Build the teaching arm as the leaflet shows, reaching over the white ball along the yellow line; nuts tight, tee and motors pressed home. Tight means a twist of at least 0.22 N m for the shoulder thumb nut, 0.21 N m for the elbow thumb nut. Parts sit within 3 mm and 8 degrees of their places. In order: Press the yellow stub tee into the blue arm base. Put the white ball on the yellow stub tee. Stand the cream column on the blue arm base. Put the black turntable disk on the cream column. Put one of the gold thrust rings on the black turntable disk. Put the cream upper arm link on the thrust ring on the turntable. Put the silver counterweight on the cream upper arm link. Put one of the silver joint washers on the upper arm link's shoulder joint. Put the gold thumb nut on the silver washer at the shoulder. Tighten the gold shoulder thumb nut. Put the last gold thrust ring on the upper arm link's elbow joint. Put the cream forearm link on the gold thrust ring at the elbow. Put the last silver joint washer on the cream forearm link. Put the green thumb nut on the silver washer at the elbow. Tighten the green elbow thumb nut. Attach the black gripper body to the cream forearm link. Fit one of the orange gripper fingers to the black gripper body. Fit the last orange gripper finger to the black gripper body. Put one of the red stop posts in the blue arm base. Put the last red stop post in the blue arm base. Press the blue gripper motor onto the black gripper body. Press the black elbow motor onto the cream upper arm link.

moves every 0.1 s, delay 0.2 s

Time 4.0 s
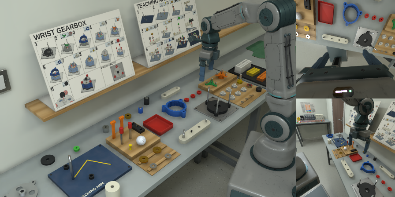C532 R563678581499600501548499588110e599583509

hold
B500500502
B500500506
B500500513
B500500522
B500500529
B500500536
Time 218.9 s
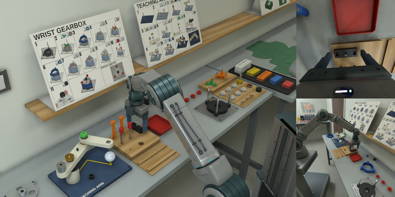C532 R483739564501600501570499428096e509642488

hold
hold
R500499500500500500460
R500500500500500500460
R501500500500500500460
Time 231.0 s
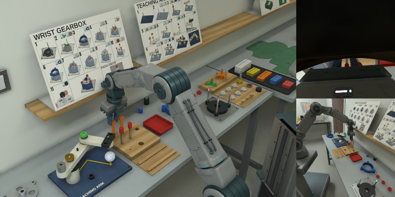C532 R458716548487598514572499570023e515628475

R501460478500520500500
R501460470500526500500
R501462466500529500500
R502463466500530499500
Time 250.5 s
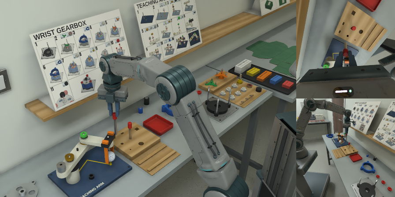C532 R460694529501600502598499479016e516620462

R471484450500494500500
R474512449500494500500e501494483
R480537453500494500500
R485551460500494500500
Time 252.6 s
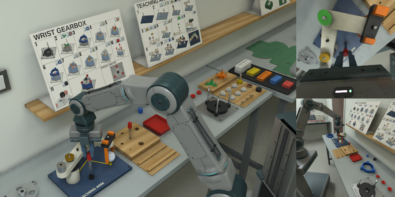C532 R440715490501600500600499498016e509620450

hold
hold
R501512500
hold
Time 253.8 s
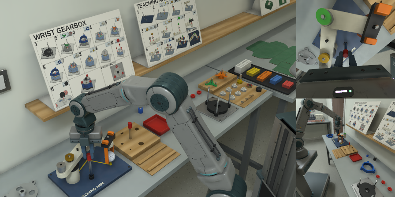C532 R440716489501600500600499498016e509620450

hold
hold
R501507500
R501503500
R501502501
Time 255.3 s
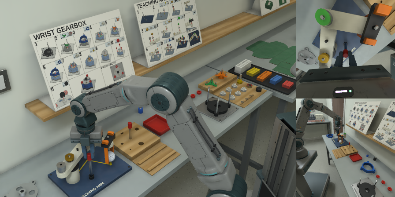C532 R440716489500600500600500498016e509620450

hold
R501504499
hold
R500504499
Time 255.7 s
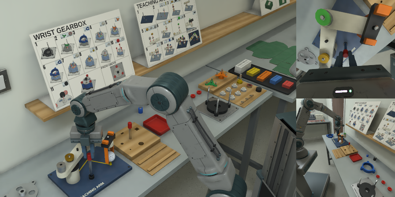C532 R440716490500600500600500498016e509620450

R499503500
R500504501
hold
R502504501
R502503501
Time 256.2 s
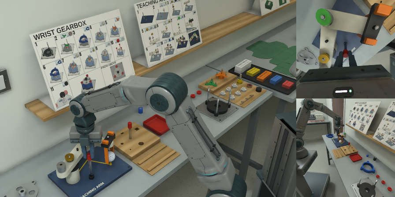C532 R440716490501600500600499498016e509620450

hold
R502504501
R503504500501500499500
R503504499
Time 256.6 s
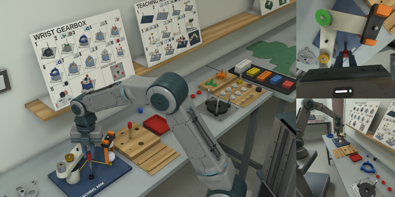C532 R440716490500600499600500498016e509620450

hold
R501503498
hold
R501504498
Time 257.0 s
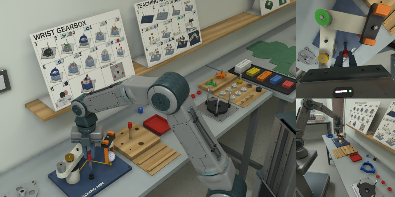C532 R440716489500600500600500499016e510620450

R500504498
R499504498
hold
R498504499
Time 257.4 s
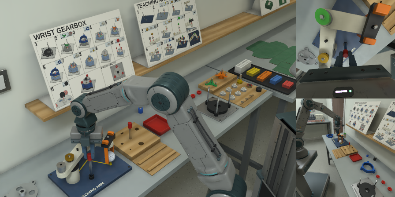C532 R440716489500600501600500498016e510620450

R498503500
hold
R499504501
R499504502
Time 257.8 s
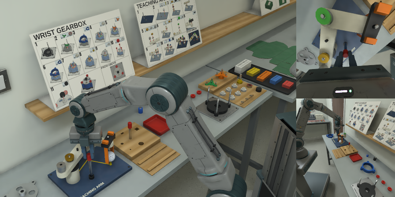C532 R440716489501600501600499498016e509620450

R499503502
R499503503
R500503503
R501504503
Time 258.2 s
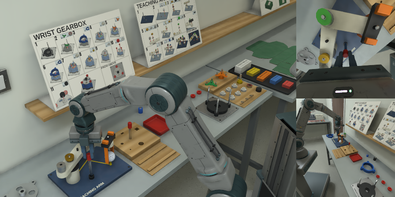C532 R439716490502600500600498498016e508621450

hold
R502503501
R502503500
R503503500
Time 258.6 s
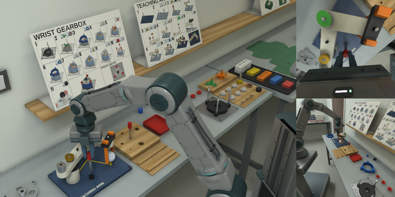C532 R440716490501600500600499499016e509621451

R503503500
R503504499
R504504499
R503503498
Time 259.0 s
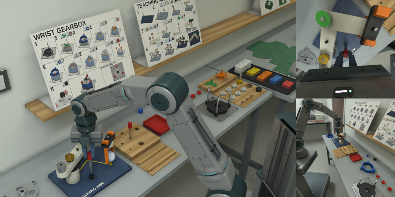C532 R440716490500600500600500499016e510620450

R503503498
R501504497
R501504497
R500504496
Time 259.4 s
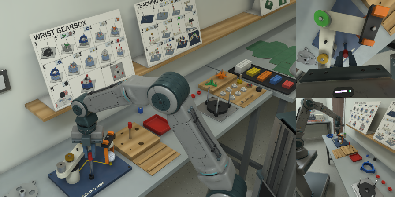C532 R441716490500600501600500498016e510620450

hold
R499503497
R499503497
R499504497
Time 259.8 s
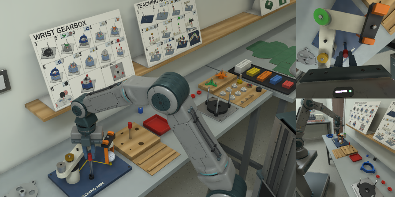C532 R441716489500600501600500498016e510620449

R499504498
R498504498
R498503499
R497503499
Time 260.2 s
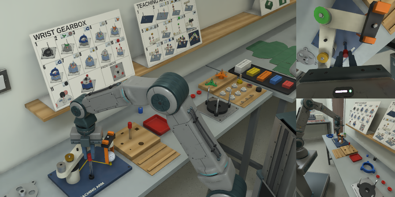C532 R440716489501600501600499498016e509620449

hold
R497504500
R497503500
R497503501
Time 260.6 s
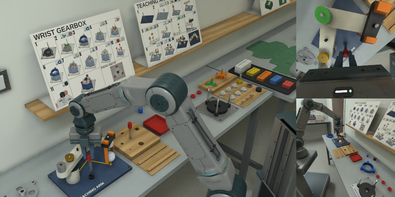C532 R440716489502600500600498498016e509620450

R497503501
R497503502
R498503503
R498504503
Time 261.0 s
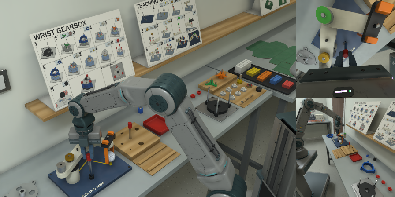C532 R439716489502600500600498498016e508621450

R498503503
R499503503
hold
R500504502
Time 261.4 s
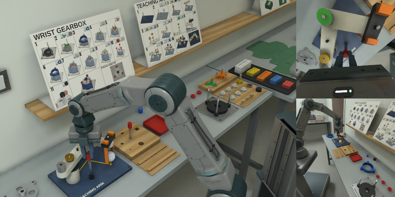C532 R439716489502600500600498498016e508621450

R500504502
R500503502
R501503501
hold
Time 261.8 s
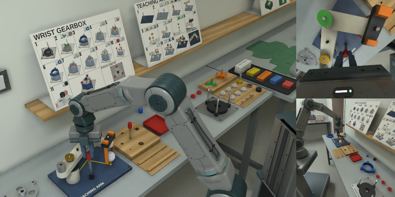C532 R439716490502600500600498498016e508621451

R501504501
R502504500
R502503500
R502503500
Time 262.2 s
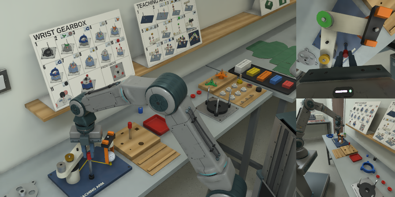C532 R440716491501600500600499498016e509621451

R502503500
R503504499
R503503499
R504503498
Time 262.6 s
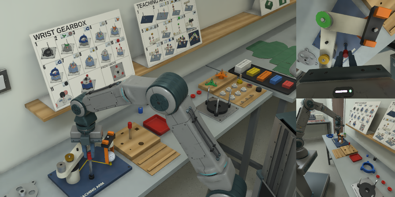C532 R440716491500600500600500498016e509620450

hold
R502504497
hold
R501504497
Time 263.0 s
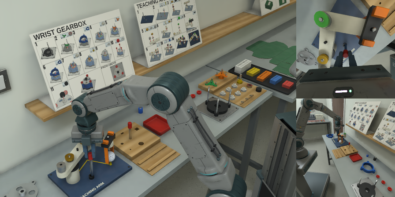C532 R441716490500600501600500498016e510620450

R501503497
R501503496
R500504496
hold
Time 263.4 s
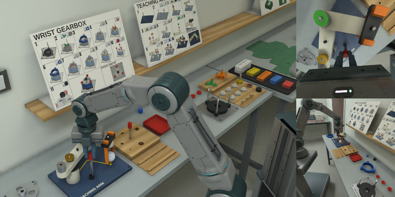C532 R441716490500600501600500498016e510620450

R500504497
hold
R500503497
R499503497
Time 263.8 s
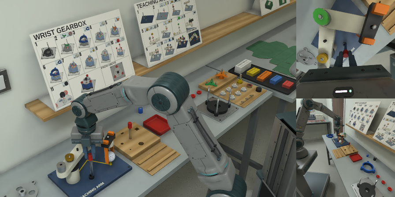C532 R441716489501600501600499498016e510620449

hold
R498504497
R498504498
hold
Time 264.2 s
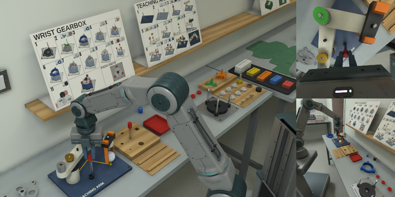C532 R441716489501600501600499498016e509620449

R497503498
R496503499
hold
R498504500
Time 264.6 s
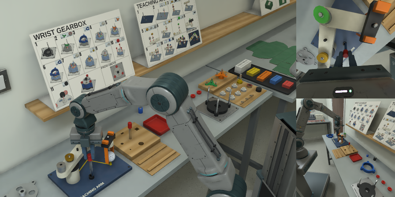C532 R440716489502600501600498498016e509620449

R498503500
R497503501
hold
R500501500
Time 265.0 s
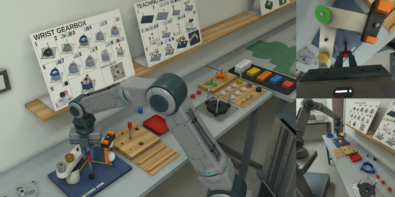C532 R440716488502600500600498498016e508621450

R501501500
R500503500
R500505500500500499500
R500506500
